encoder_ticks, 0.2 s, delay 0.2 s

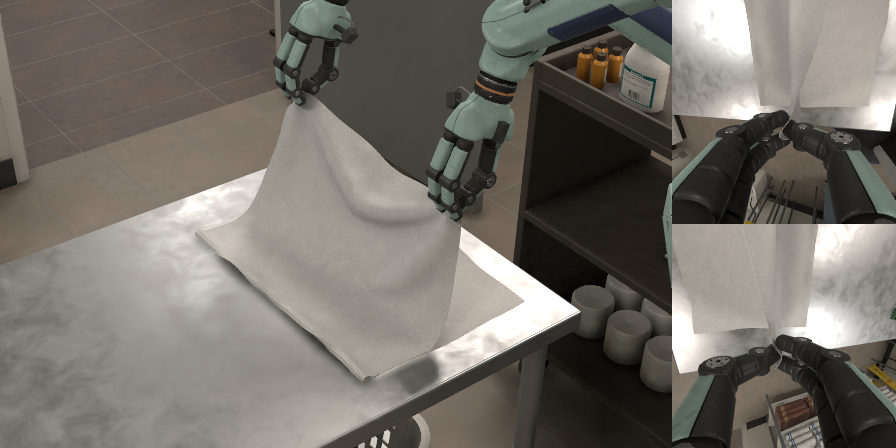R joints 7 54 14 41 -40 80 -67, 848 -256 252, 31 25 -92, 65 65 40, 0, tips 0 -14 174, 15 -2 175, -15 0 176. L joints -58 33 -30 106 -43 61 75, 545 49 247, 25 24 -94, -67 -66 -35, 0, tips 0 9 176, 15 -3 178, -15 -2 178. Torso joints 584. Camera 483 1478 1191, 14 -81 -57, -99 -17 0
2127,2660,2208,2518,1591,2959,1286,0,0,-14,174,15,-2,175,-15,0,176,1390,2426,1707,3251,1556,2747,2898,0,0,9,176,15,-3,178,-15,-2,178,584

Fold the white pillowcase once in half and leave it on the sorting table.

2132,2668,2204,2508,1587,2983,1266,0,0,3,166,15,-14,169,-15,-14,169,1386,2431,1711,3264,1561,2732,2915,0,0,-14,163,15,16,168,-15,16,168,584
